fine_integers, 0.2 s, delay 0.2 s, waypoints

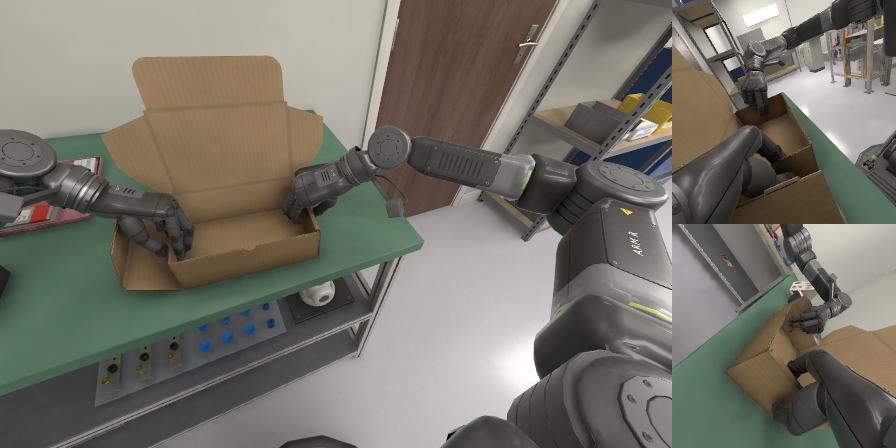R 509 -228 43, 36 11 -93, 14 98 17, 14, tips 15 30 123, 24 58 123, 10 60 123, -10 43 54, -22 42 51. L 520 8 45, -34 -14 -93, 13 97 -20, 0, tips 16 -38 124, 23 -50 126, 6 -50 124, -10 -43 56, -22 -42 51. Base. Head -32 38. Camera 146 -46 443, 56 -41 -72, -52 -85 9
50893,-22792,4263,2381,27674,2050,1374,1492,3003,12289,2383,5781,12314,978,5971,12278,-978,4318,5381,-2196,4181,5077,52002,776,4531,-2381,-27875,2490,0,1555,-3838,12382,2344,-5009,12566,562,-5004,12447,-967,-4303,5612,-2184,-4238,5064,0,0,0,-5520,6632

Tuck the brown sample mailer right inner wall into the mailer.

50839,-23110,4815,2703,29547,1361,777,1592,3603,12189,2378,5765,12325,982,5980,12275,-1074,4326,5922,-2117,4171,5125,52074,763,4028,-2422,-27889,2518,0,2173,-7133,10763,1781,-3008,11567,467,-3473,11512,-995,-4282,5595,-2146,-4193,5117,4,15,3,-5520,6632
